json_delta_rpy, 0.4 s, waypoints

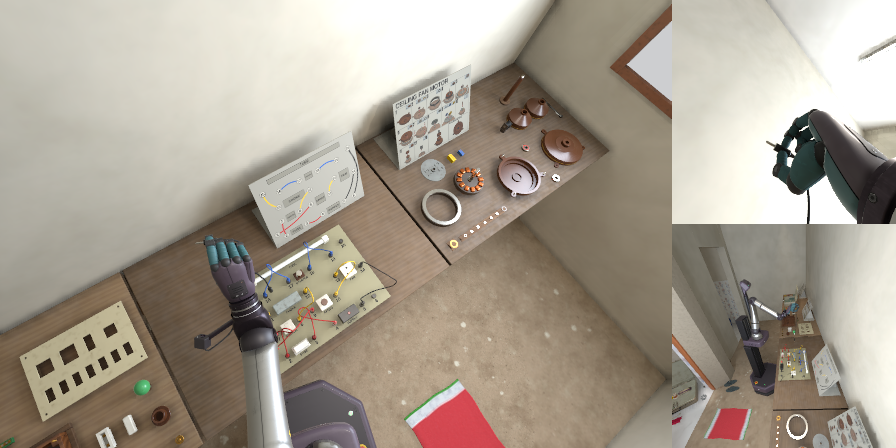R 589 95 622, 99 12 -5, 6 -3 100, 1, tips 19 35 107, 19 55 108, 7 45 63, -10 43 56, -22 42 51. Base. Camera 276 1 1323, 35 -21 -91, -31 -95 9

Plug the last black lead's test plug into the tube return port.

{"arm": {"grip": 0.00, "thumb": {"thumb_x": 0.3, "thumb_y": 5.5, "thumb_z": -2.4}, "index": {"index_x": 0.9, "index_y": -6.1, "index_z": -3.4}, "middle": {"middle_x": 0.0, "middle_y": -0.5, "middle_z": 0.4}, "ring": {"ring_x": -0.2, "ring_y": 0.3, "ring_z": 0.5}, "little": {"little_x": 0.8, "little_y": -0.3, "little_z": 0.6}}, "base": {"forward": -0.1, "left": 0.0, "turn_left": 0.0}}
